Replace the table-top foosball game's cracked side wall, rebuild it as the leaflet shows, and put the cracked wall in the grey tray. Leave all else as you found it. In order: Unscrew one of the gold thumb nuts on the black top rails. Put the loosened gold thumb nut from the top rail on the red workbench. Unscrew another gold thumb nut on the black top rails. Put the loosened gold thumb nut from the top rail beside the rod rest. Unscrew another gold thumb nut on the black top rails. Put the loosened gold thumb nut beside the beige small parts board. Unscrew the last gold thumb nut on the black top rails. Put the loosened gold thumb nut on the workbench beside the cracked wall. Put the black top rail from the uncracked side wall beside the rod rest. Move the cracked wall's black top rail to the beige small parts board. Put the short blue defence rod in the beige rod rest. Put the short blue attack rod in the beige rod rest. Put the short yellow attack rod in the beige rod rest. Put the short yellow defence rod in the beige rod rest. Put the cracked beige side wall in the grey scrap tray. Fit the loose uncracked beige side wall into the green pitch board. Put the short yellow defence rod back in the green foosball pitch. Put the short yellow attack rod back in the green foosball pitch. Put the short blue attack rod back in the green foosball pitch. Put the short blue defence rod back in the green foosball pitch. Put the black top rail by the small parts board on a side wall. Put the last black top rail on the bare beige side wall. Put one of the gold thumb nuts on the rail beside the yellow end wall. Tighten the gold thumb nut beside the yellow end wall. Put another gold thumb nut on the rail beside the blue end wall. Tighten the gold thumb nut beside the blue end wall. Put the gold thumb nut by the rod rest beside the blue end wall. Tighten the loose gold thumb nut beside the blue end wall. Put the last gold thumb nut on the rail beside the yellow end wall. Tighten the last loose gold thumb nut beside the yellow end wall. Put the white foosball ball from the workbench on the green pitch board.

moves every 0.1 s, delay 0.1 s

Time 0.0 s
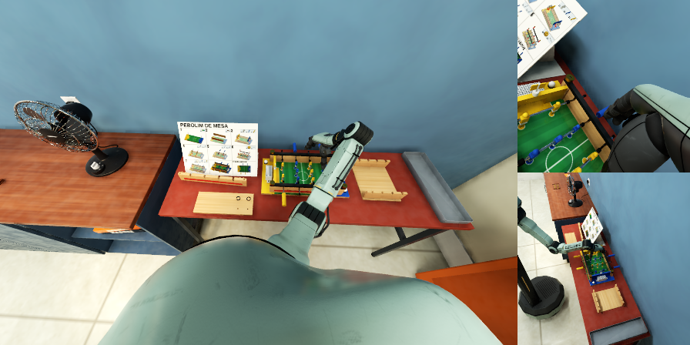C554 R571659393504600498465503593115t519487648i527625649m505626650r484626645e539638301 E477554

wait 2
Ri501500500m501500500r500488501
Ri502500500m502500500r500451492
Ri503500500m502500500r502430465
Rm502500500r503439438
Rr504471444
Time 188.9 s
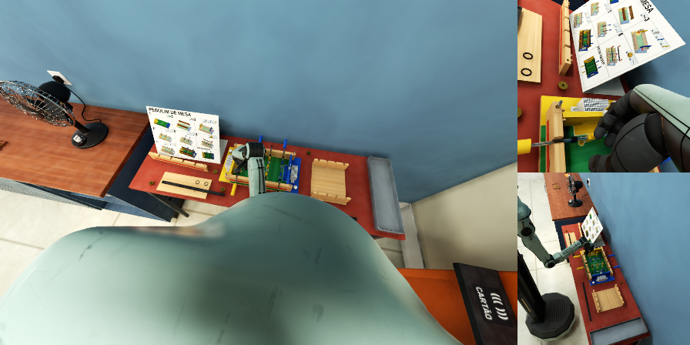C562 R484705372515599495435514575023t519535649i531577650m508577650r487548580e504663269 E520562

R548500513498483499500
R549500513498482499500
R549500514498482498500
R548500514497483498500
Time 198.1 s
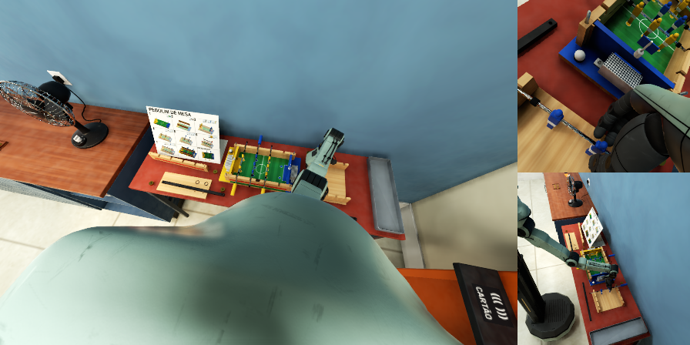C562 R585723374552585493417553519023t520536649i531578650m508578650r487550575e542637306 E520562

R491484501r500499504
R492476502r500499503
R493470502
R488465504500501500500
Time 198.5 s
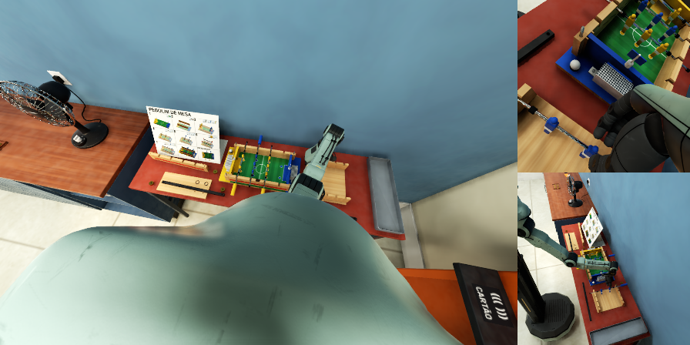C562 R582713375552585493417553519022t520536649i531577650m508577650r487548580e539640303 E520562

R482464505500503500500
R484476505501510501500
R489490504501516502500
R492496503502518502500
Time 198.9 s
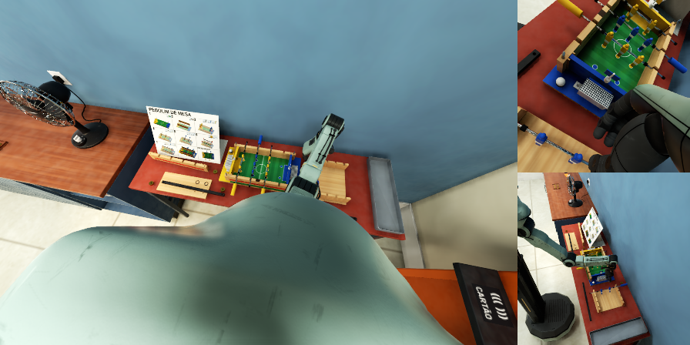C562 R576702376550586488420551531022t520536649i531577650m508577650r487548580e537642302 E520562

R493496504503518502500
R491497504503518502500
R488498504503518502500
R486498504503518502500
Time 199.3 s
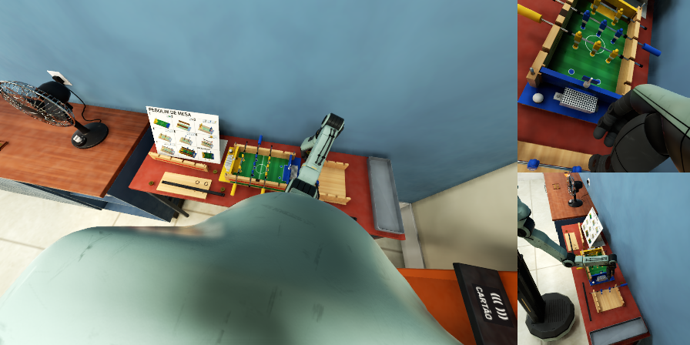C562 R572701378543588479430547554022t520536649i531577650m508577650r487548580e535644300 E520562

R485498504503518502500
R484500504503518502500
R484500505503517502500
R484500505503517502500
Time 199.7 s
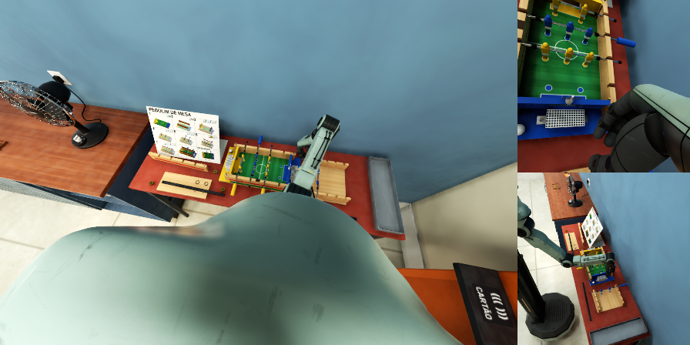C562 R565700380533590472447542573022t520536649i531577650m508577650r487548580e531647298 E520562

R484501504503518502500
R484500504503518502500
R484500505503518502500
R484500505503518502500
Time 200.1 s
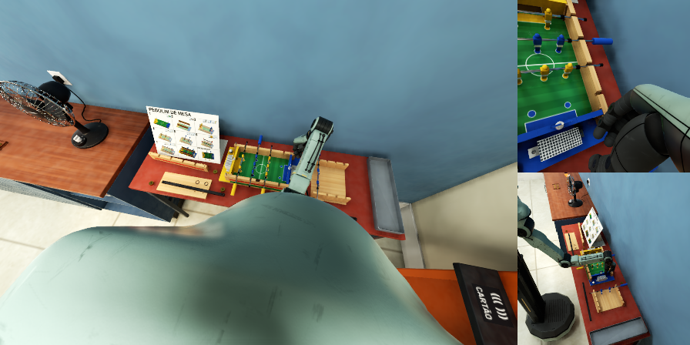C562 R559700382522592468468537587022t520536649i531577650m508577650r487548580e528650294 E520562

R484501504503518502500
R483500504503517502500
R483500504503517502500
R483500503503518502500
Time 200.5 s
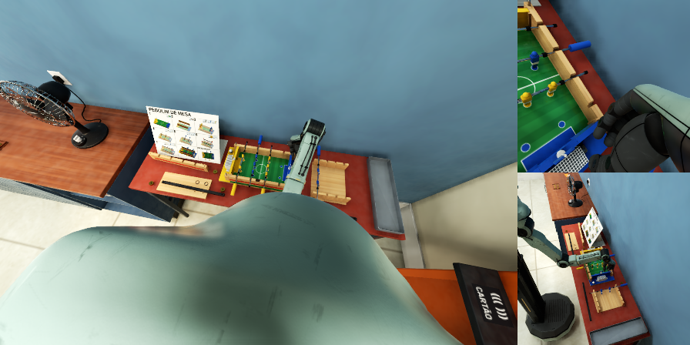C562 R552701383510594468492533594022t520536649i531577650m508577650r487548580e523653291 E520562

R484500503503518502500
R484500504502518502500
R484499504502516501500
R490499502502510501500
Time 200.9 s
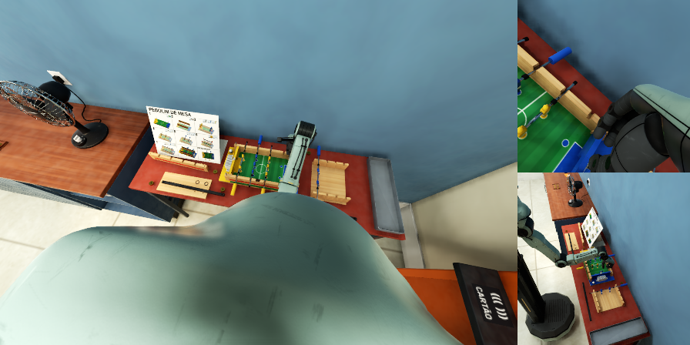C562 R545700384499596470517529594022t520536649i531577650m508577650r487548580e519656288 E520562

hold
hold
R501500500
R499500500500501500500
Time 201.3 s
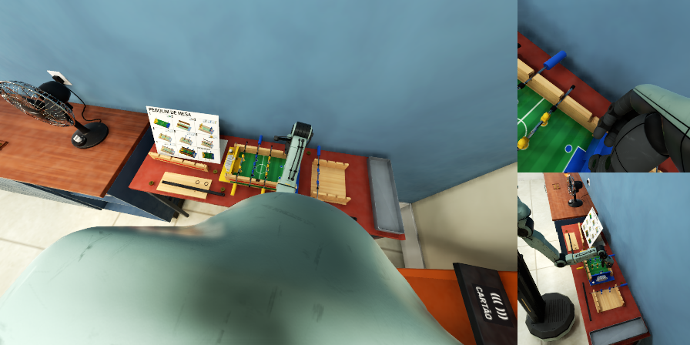C562 R544700384497596471520529594022t520536649i531577650m508577650r487548580e518656287 E520562

R493500502501508499500
R486500503501515497500
R482500503502517497500
R482500503502518497500
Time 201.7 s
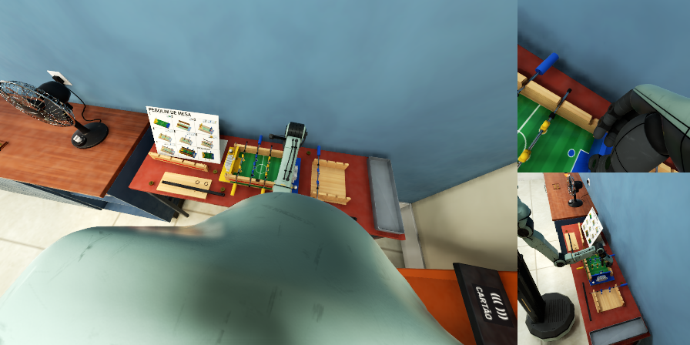C562 R539700385495596474538526589022t520536649i531577650m508577650r487548580e515657285 E520562

R483500503502518497500
R484500504502518497500
R483500504501518497500
R483500504501517497500
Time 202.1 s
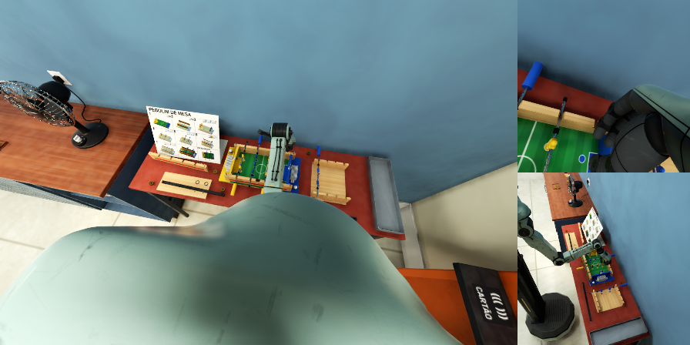C562 R532700386493597478562521575022t520536649i531577650m508577650r487548580e509658286 E520562

R482500504502517497500
R483500504502518497500
R482500504502518498500
R482500504502518498500
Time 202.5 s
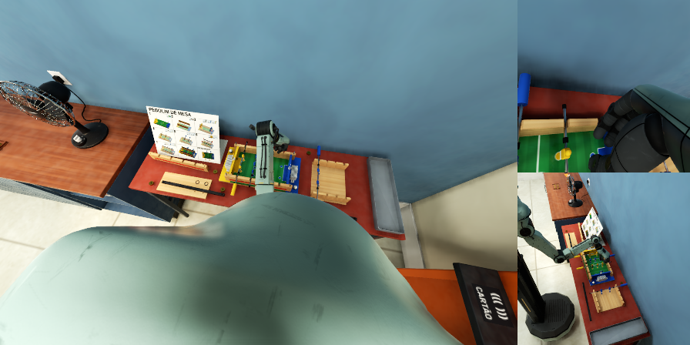C562 R525700386492598483579517558022t520536649i531577650m508577650r487548580e506657287 E520562

R482499503501518497500
R481498503501518497500
R482499504502517497500
R483500504502517497500
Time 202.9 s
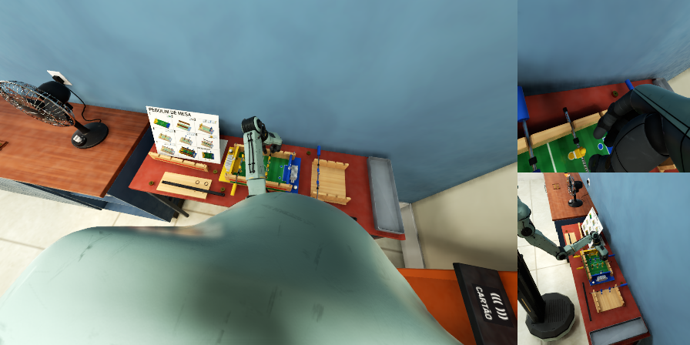C562 R516700387492599489594511532022t520536649i531577650m508577650r487548580e499653294 E520562

R485501503501518497500
R486501503501518498500
R486501503502518498500
R487501503502518497500
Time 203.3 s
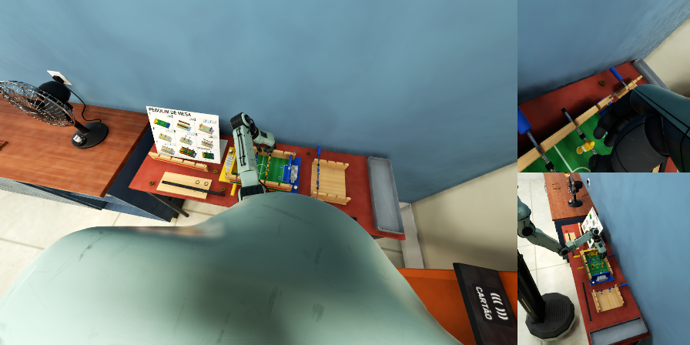C562 R509700388493600493599508508022t520536649i531577650m508577650r487548580e495650299 E520562

R488501503501517497500
R489503503501516498500
R485512503501512499500
R481521504501507499500
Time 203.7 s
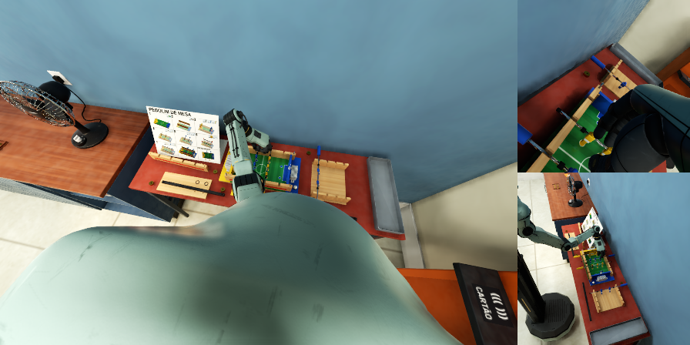C562 R502703389496600498598503481022t520536649i531577650m508577650r487548580e489642309 E520562

R487524502
R496522500
R501513500500500501500
hold
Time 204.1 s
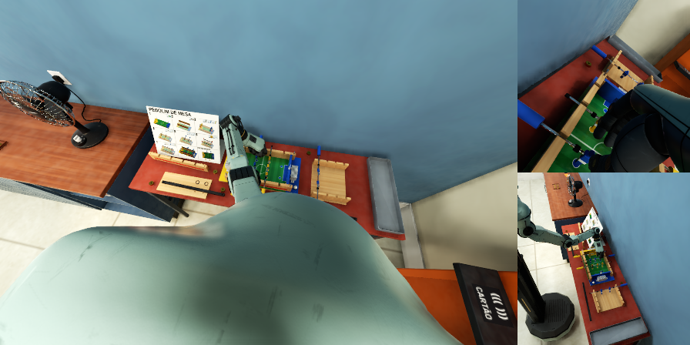C562 R499712390497600498598503478022t520536649i531577650m508577650r487548580e488639312 E520562

hold
hold
R499506500
R498513501
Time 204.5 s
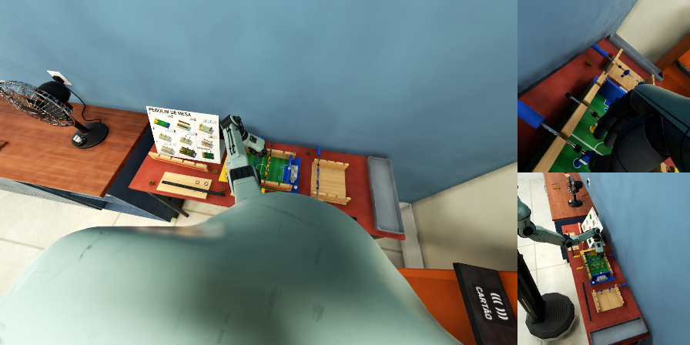C562 R499713390496600498598503478022t520536649i531577650m508577650r487548580e487638312 E520562

R499515502
R500514502
R500512500
R500509500
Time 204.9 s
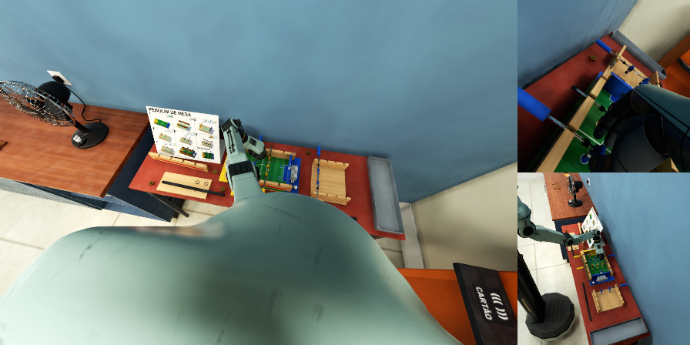C562 R499719390496600498598503478022t520536649i531577650m508577650r487548580e486635315 E520562

R500504500
hold
hold
Rt500501500i500498500m500499500
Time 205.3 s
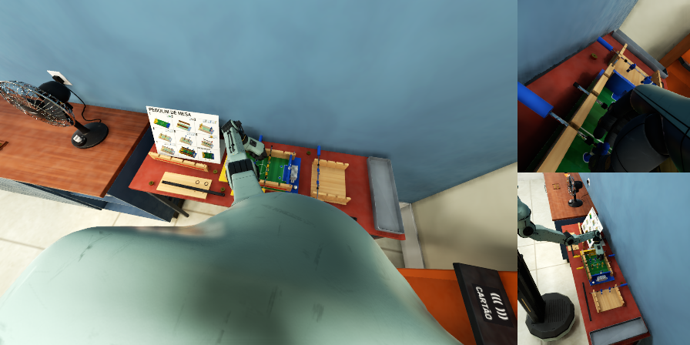C562 R499720390496600498598503478022t520536649i531577650m508577650r487548580e486635316 E520562

Rt500504500i500495500m500495500
Ri500494500
Rt499504500i500494500m500495500
Rt499504500i500494500m500495500
Rt500504500i500494500m500495500
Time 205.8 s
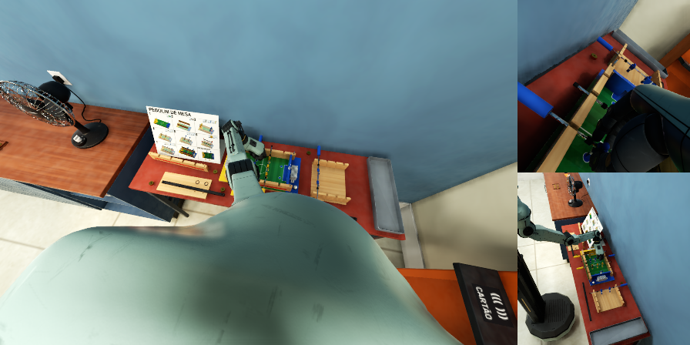C562 R499720390496600498598503478012t520540649i531571650m508572650r487548580e486635316 E520562

Rt500504500i499494500m500495500
Rt501504499i499497499m500499499
Rt501511496i498495497m499496497r500500497
Rt502518493i498492496m499493496r500500496
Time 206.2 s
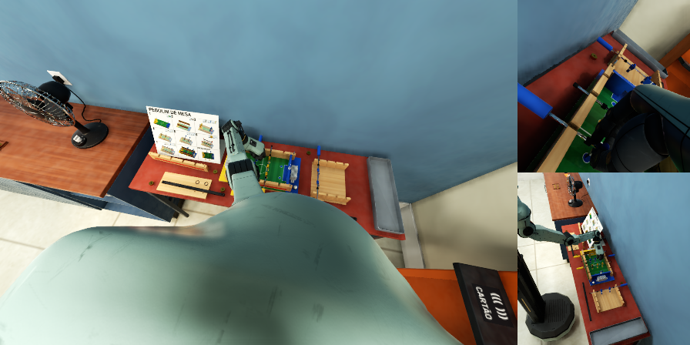C562 R499720390496600498598503478008t519541649i531568651m508569650r487548580e486635316 E520562

Rt502519493i498491496m499492496
Ri498490496m500491496r500500496
hold
Rr500500497
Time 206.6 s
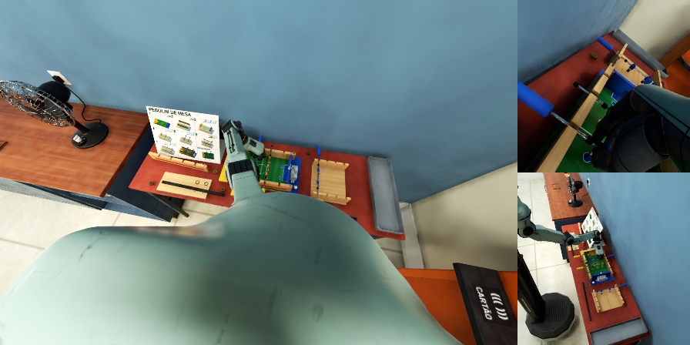C562 R499720390496600498598503478006t519543648i531568650m508569649r487548575e486635316 E520562

Rr500501497
R500499500
R500494500r500501497
R500488500
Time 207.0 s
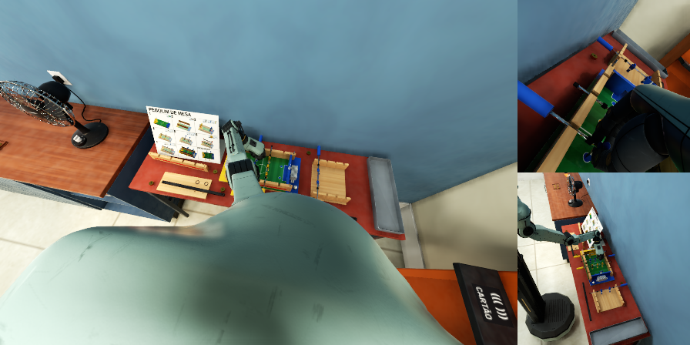C562 R499720390496600498598503478006t519543648i531568650m509569649r487549571e486635316 E520562

R500482501r500501497
R501477501
R501478500
R500483500r499502499
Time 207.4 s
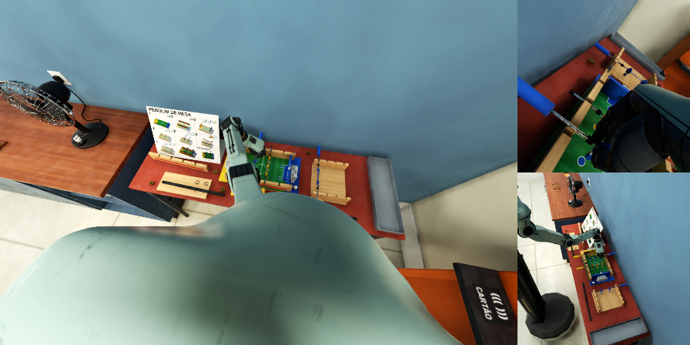C562 R499711391496600498598503478006t519543648i531568650m509569649r487550568e487638312 E520562

R500490500
hold
hold
hold
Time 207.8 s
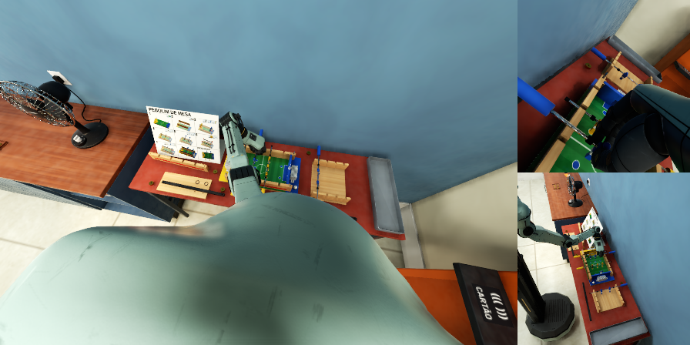C562 R499708390496600498598503478006t519543648i531568650m509569649r486552567e487639312 E520562

R509494498
R520488497
R532481495500500501500
R541476493
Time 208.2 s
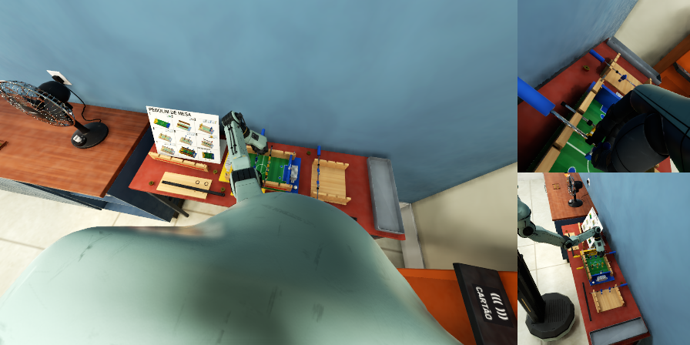C562 R505704390496600498598503478006t519543648i531568650m509569649r486552567e492642309 E520562

R546476491499500501500
R547478490499500501500
R548480491500500501500
R549482492500500501500
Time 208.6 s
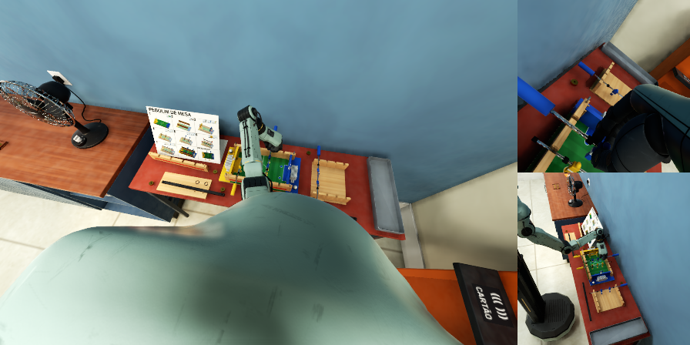C562 R522695386494600498598505479006t519543648i531568650m509569649r486552567e499646305 E520562

R550486491499500502500
R551491490499500502500
R551498489500499502500
R551504488500499503500
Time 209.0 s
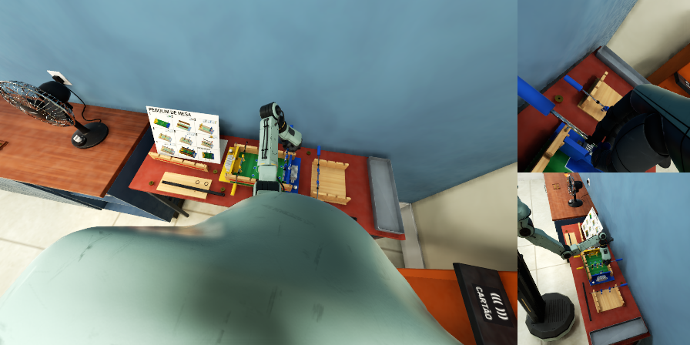C562 R547689382490599497597509479006t519543648i531568650m509569649r486552567e512649301 E520562

R551508487500500503500
R551511488500500502500
R551513488500500502500
R551514488500500502500
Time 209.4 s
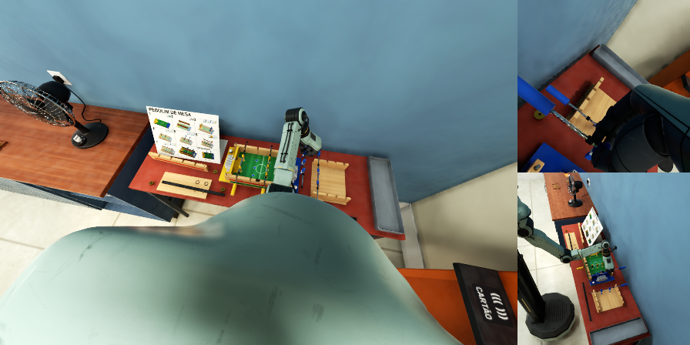C562 R570693377485599497597514480006t519543648i531568650m509569649r486552567e522649299 E520562

R549514488501500502500
R548514489501500502500
R548516490500500502500
R545519491500500502500
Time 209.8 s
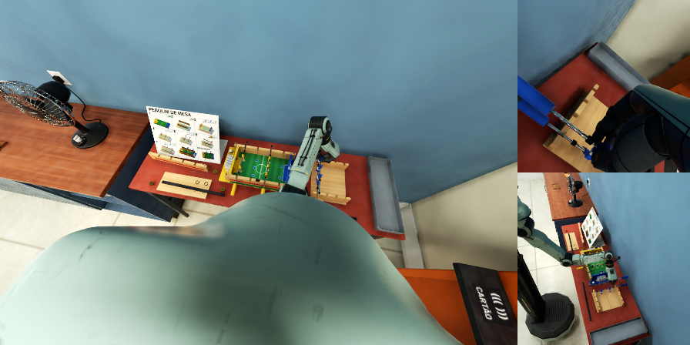C562 R589699372481598497596518480006t519543648i531568650m509569649r486552567e530647298 E520562

R529524494
R513528498
R502528499
R499522500
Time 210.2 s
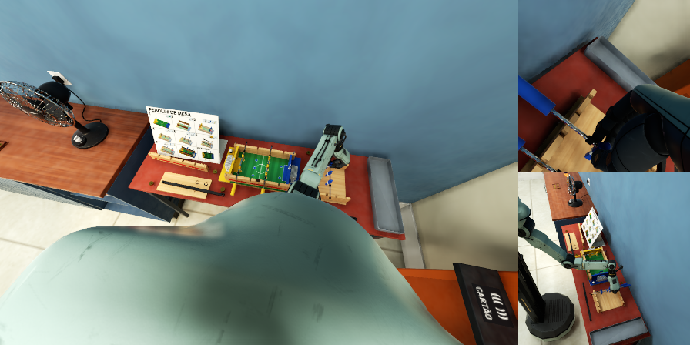C562 R602711369478598497596521480006t519543648i531568650m509569649r486552567e537644299 E520562

R498512500
R499504501
hold
R500499500
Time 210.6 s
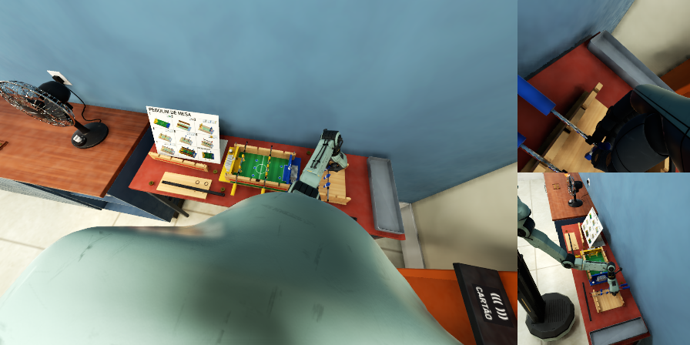C562 R602716369479598497596520480006t519543648i531568650m509569649r486552567e537644299 E520562

R500500500
R500505501
R500511502499499501500
R500513501
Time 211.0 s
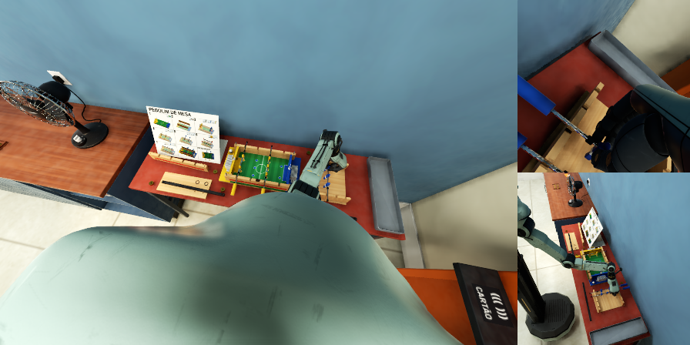C562 R602719370479598496596520481006t519543648i531568650m509569649r486552567e538643300 E520562

R501511500t502513496i499493498m499493497
R501507499t501504499i500498499m500498499
R500501500500501499500t500499500i500501500m500501500
R500499500
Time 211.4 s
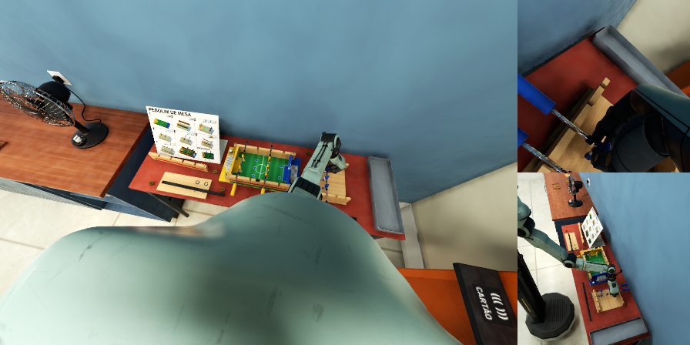C562 R603722369478598496596521481007t519542648i531568650m509569650r486552567e538642301 E520562

R500499500500500500500t500499500i499501500m500501500
hold
Rt500497500i500503500m500503500
Rt500494500i500507500m500506500r500498503
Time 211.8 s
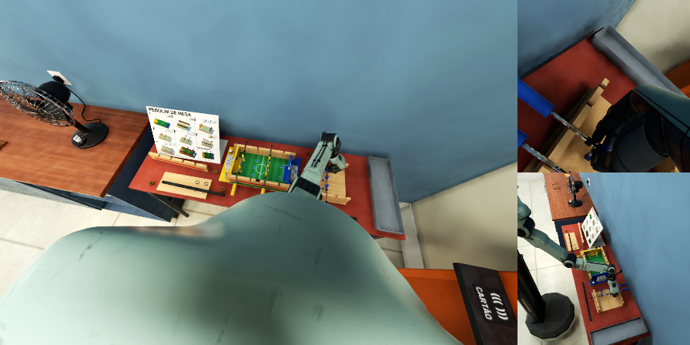C562 R603722370479598496596520480011t519541648i531570650m509571650r486552567e538642301 E520562

Rt500494500r500499506
Rt500497500r500499506
Rr501499507
R500495500r501499506
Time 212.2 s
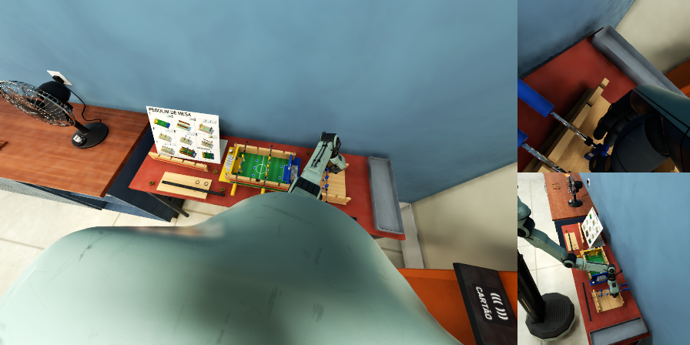C562 R603722370479598496596520480022t519535648i531577650m509577650r486550574e538642301 E520562

R501490500r500498505
R502488500r500499503
R502489500
R501493500
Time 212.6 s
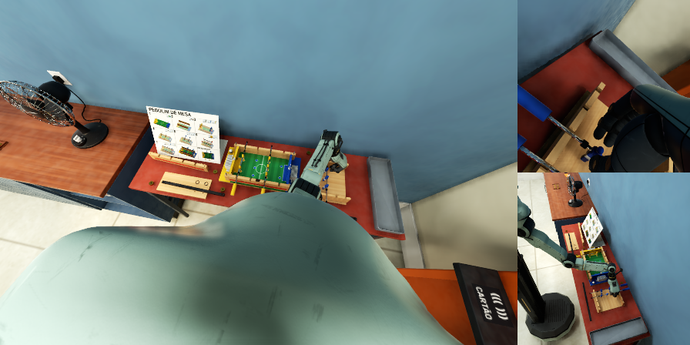C562 R604717370479598496596520480022t519535648i531577650m509577650r487549579e538643301 E520562

hold
hold
hold
hold
R500495500e500494500
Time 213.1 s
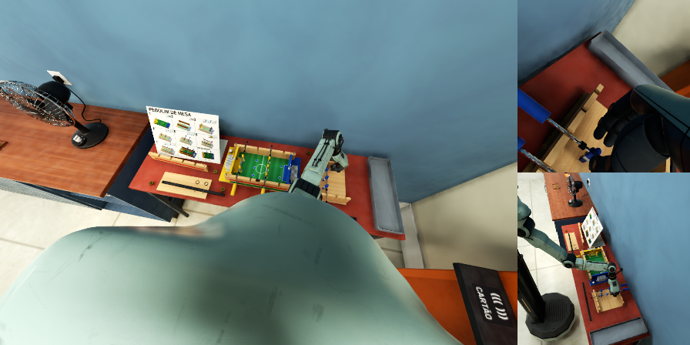C562 R604717370479598496596520480022t519535648i531577650m509577650r487549579e538643301 E520562

R500486500e500485500
R500480500e500479500
R500480500e500478500
R500483500e500482500
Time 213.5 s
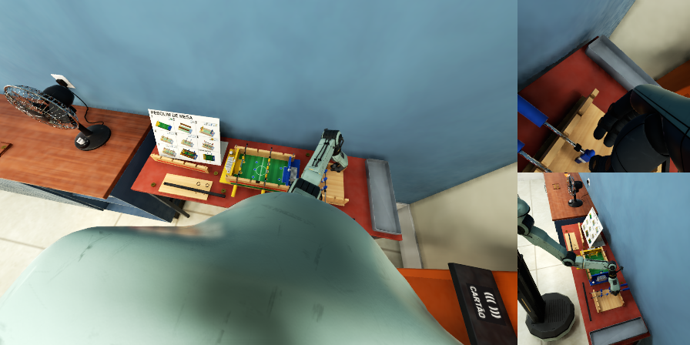C562 R604717370479598496596520480022t519535648i531577650m509577650r487549579e538643301 E520562

R500491500e500490500
hold
R500500500
hold
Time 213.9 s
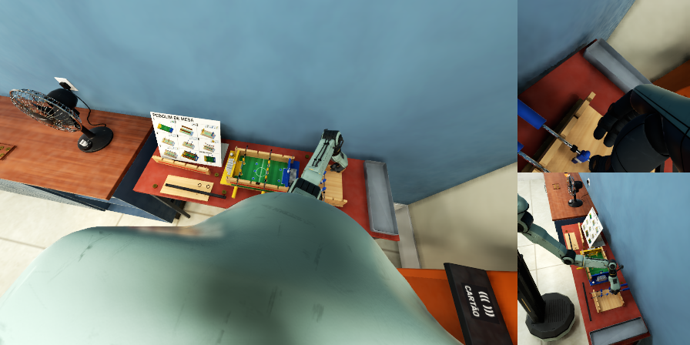C562 R604717370479598496596520480022t519535648i531577650m509577650r487549579e538642301 E520562

hold
R498490499
R494481499
R481478499
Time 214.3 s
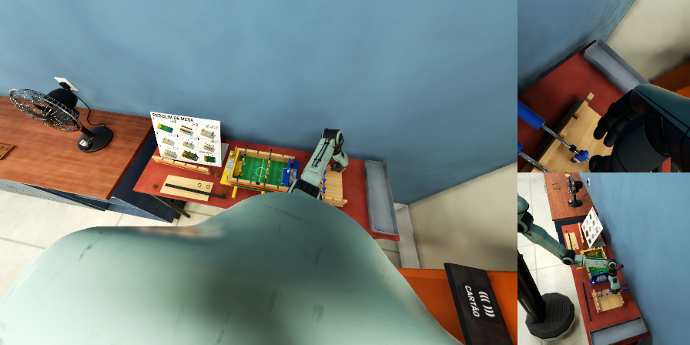C562 R602713369479598496596520480022t519535648i531577650m509577650r487549579e537644300 E520562

R467480497500500499500
R456487495500500497500m499500500
R450495494500500497500
R448500494499500497500
